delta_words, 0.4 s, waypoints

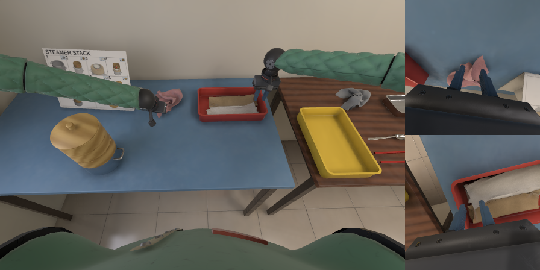R 286 634 660, -4 100 0, -100 -4 -4, 30. L -219 692 625, 7 87 49, -99 -1 14, 34. Base. Head 0 55. Camera 752, 0 82 57, 100 0 0

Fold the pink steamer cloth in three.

R right 0 L down 39 away 24 tipaway 0 B500500500
